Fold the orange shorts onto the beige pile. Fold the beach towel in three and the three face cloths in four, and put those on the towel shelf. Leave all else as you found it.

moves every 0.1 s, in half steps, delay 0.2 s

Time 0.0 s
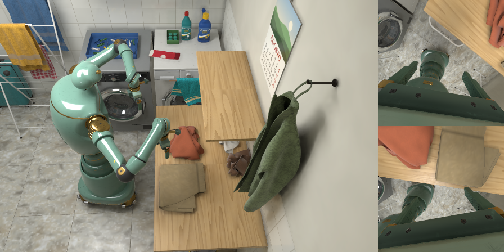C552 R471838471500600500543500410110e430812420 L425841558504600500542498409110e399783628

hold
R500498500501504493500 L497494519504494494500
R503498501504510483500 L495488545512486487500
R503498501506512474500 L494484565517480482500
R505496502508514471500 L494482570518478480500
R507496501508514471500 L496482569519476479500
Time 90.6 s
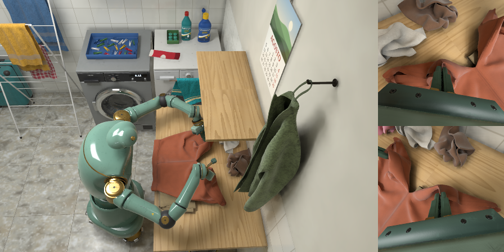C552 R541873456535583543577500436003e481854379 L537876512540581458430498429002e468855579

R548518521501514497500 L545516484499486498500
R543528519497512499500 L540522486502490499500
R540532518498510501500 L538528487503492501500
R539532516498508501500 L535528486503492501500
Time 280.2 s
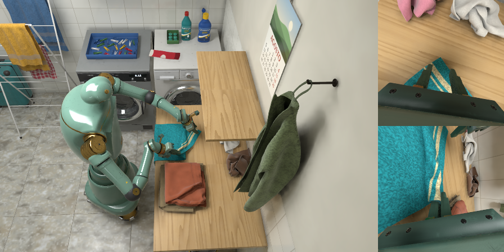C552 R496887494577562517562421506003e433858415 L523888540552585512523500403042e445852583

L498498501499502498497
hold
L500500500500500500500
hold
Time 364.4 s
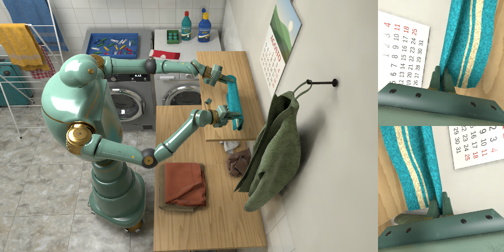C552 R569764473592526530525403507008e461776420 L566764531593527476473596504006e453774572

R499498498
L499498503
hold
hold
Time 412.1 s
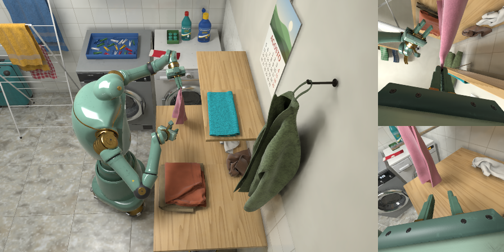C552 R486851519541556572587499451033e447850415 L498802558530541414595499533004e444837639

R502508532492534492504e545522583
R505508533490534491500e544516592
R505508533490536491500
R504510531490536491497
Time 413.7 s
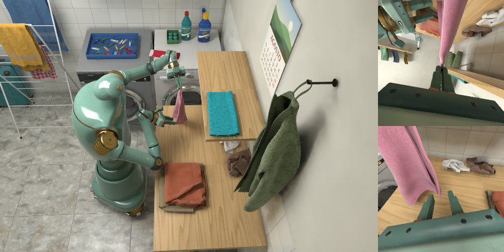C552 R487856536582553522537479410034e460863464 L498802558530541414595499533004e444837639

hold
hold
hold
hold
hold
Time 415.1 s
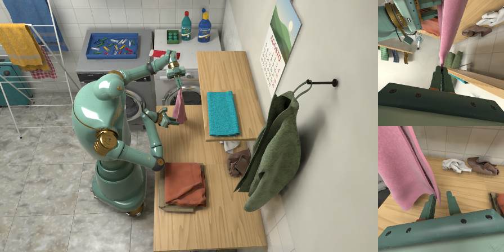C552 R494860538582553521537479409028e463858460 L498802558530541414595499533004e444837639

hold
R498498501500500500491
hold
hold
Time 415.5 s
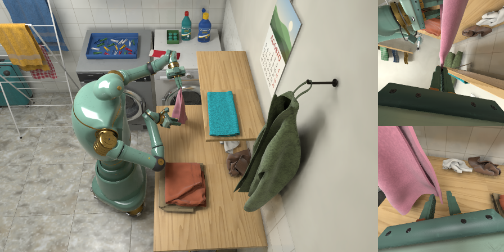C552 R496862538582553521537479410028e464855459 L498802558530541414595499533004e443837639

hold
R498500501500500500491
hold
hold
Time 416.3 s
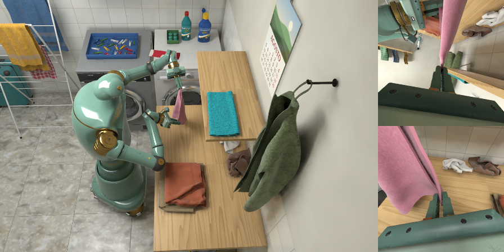C552 R496862538582553521537479409009e464856459 L498802558530541414595499533004e443837639

R498500501
hold
R498500501500500500490
hold
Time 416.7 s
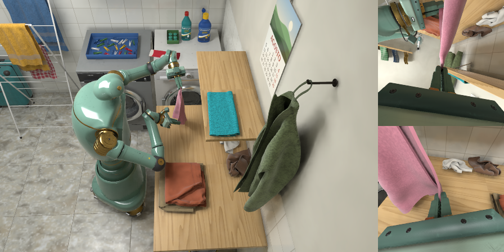C552 R496862538582553521537479409003e464856459 L498802558530541414595499533004e443837639

hold
hold
hold
hold
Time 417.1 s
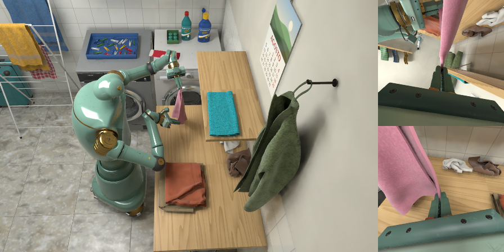C552 R496862538582553521537479409003e464856459 L498802558530541414595499533004e443837639

hold
hold
hold
hold
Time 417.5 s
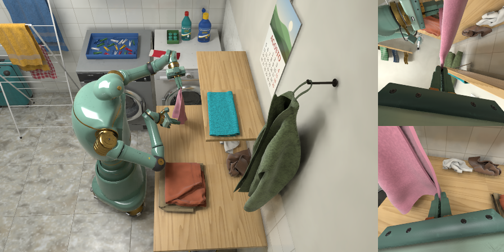C552 R496862538582553521537479409003e464856459 L498802558530541414595499533004e443837639

hold
hold
hold
B498501500
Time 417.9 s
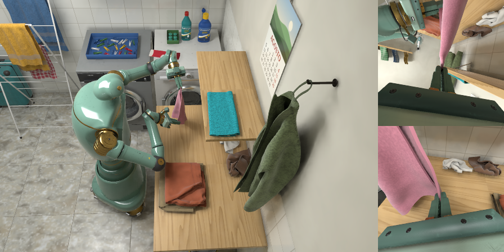C552 R496862538582553521537479409003e464856459 L498802558530541414595499533004e443837639

B490504500
B478509500
B466513500
B456516500
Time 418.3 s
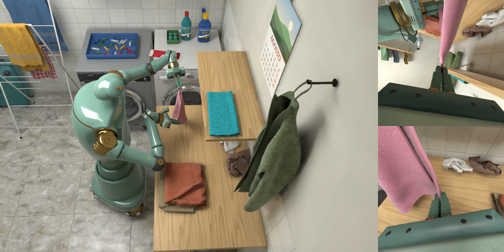C552 R495862539582553521537479409003e462856459 L497803558530541414595499532004e442837639

B450519500
B447521500
R498498501 B449520500
B454518500
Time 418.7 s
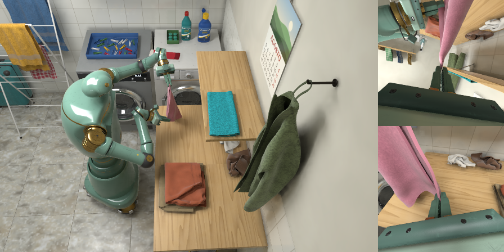C552 R474862545582553521537479409003e439856467 L476802565530541414595499533004e418837647

B460515500
B470511500
B482507500
hold
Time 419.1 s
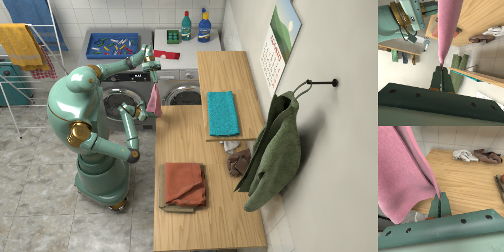C552 R456861551582553521537479409003e425856472 L458802571530540414595499533004e404837652

hold
hold
hold
hold
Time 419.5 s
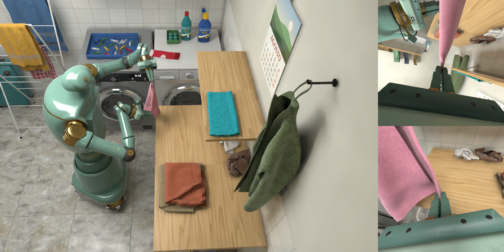C552 R452862552582553521537479409003e420856473 L454803572530541414595499533004e400837653

hold
hold
hold
hold
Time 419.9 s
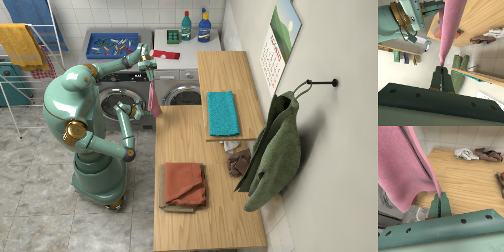C552 R452862552582553521537479409003e420856473 L454802572530541414595499533004e399837653

hold
hold
hold
hold
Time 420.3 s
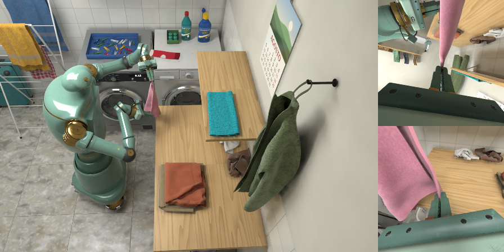C552 R452862552582553521537479409003e420856473 L454802572530541414595499533004e400837653

hold
hold
hold
hold
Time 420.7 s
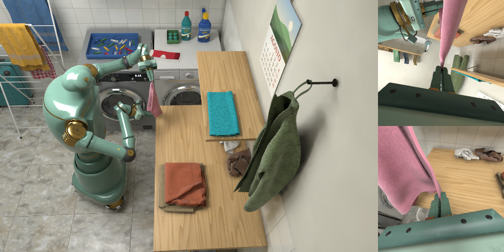C552 R452862552582553521537479409003e420856473 L454802572530541414595499533004e400837653

hold
hold
hold
hold
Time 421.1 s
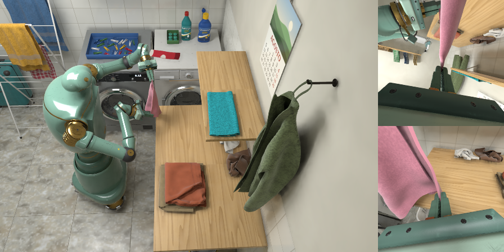C552 R452862552582553521537479409003e420856473 L454802572530541414595499533004e400837653

hold
hold
hold
hold
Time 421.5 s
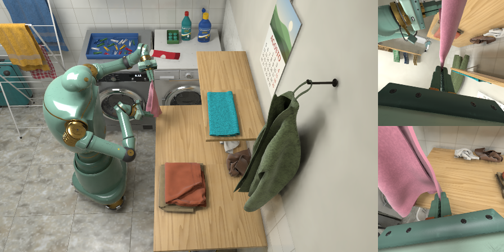C552 R452862552582553521537479409003e420856473 L454802572530541414595499533004e400837653

hold
hold
hold
hold
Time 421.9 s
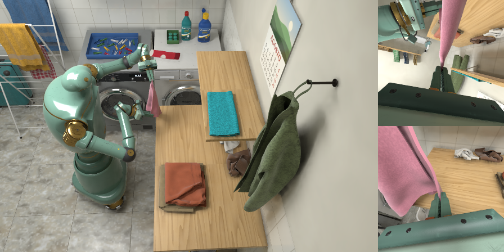C552 R452862552582553521537479409003e420856473 L454802572530541414595499533004e400837653

hold
hold
hold
hold
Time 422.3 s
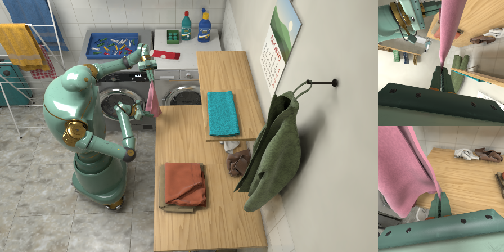C552 R452862552582553521537479409003e420856473 L454802572530541414595499533004e400837653

hold
hold
hold
hold
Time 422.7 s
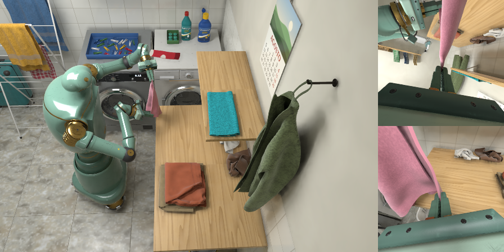C552 R452862552582553521537479409003e420856473 L454802572530541414595499533004e400837653

R508496492495486504500 L498500496
R517492484489472509500 L500502494497498499500e504516490
R520488481487466512500 L503504490e506524482
R518486482486466512500 L503506490497498499500e506522482
R517486482487466510500 L501506493497498499500e502516488
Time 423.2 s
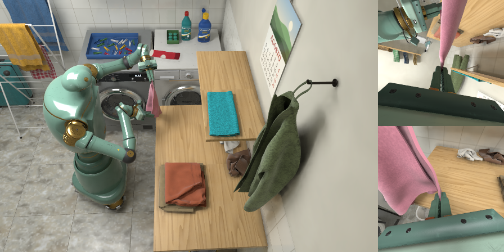C552 R453861551578556527546477414003e422851467 L454803572531540414594499533004e400838652

R517488482487466510500 L500506494497498499500
R518486480487466512500 L501506491497498499500
R516488481487466512500 L501506491497498499500
R518488480487466512500 L501506491497498499500
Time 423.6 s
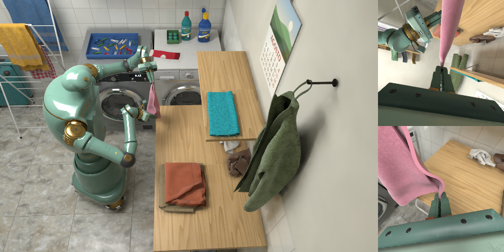C552 R457859547566565538567473431003e423842456 L454804570533538413594499535004e400842650

R518488480485466511500 L501504493497498499500
R518486480485466511500 L501504491497498499500
R516486481487466510500 L501504491497496497500
R515486479487466512500 L501504491
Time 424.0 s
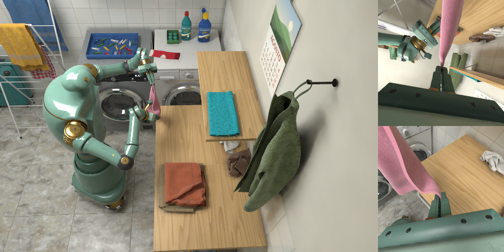C552 R460857543549574545584474452003e422836449 L455806568534536413593499537004e400844649

R515486479487466512500 L501504493497498499500
R515488479485466511500 L501506493497498499500
R514488477485466511500 L501506493497498499500
R514486477485466511500 L501506493497498499500
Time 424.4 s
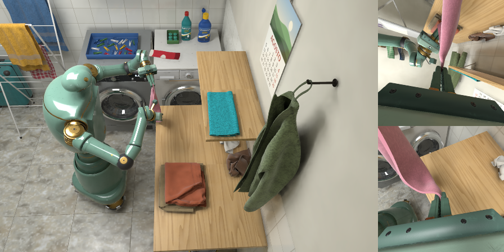C552 R464854538531582548595478477003e423830447 L456807567537534413592499539004e400846648

R515486479487466510500 L501504493497496499500
R515488479487466510500 L501504493497496499500
R516488476485466511500 L501506493497498499500
R516486476485468511500 L501506493497498499500
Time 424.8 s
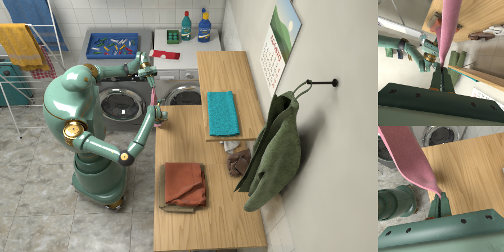C552 R467851532511589544599485507003e426824451 L456808565539532414591499541004e400849646

R516488476486468512500 L501506493497496499500
R515488474487466512500 L499504492497496499500
R518486475486468508500 L501506491497496497500
R524484479482472499500 L502508484497490497500
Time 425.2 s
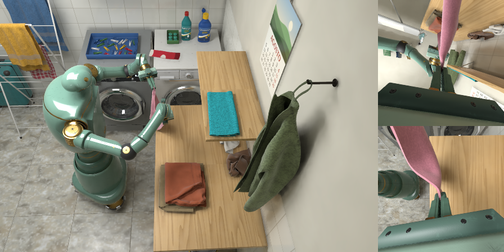C552 R470849527495593536596494529003e428819457 L457809564541530414590500543004e399851645

R530484483479476487500 L502510478496482495500
R533484486477478481500 L500510474496478495500
R534484488479480481500 L498510475494478496500e497520486
R537484489479480481500 L499512477494478496500e497520486
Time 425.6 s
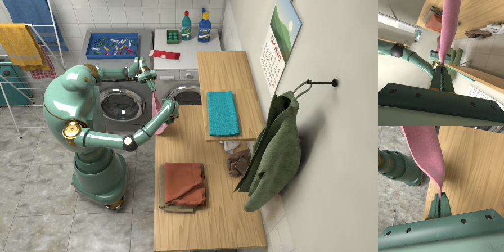C552 R476846523489597523587499549003e430812466 L457811561548527416587499549004e399855643

R536484487479480481500 L501512476493478494500
R536482487479480481500 L500512474495478493500
R536482487479480481500 L498512475496478495500
R538482487479480481500 L498512475494478496500
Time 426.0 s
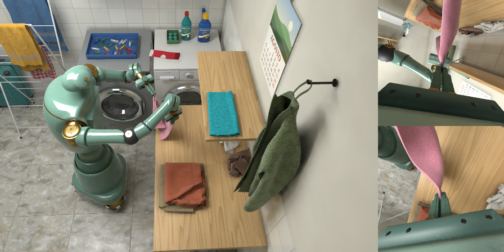C552 R484843520499600507579496562003e431808474 L458814556561522424578499562004e398860639

R539482488479480481500 L501514476494478496500
R539482488479478481500 L501512476496476495500
R537482489479478481500 L498512475496476495500
R537480489478480479500 L496512476496478495500e488538434
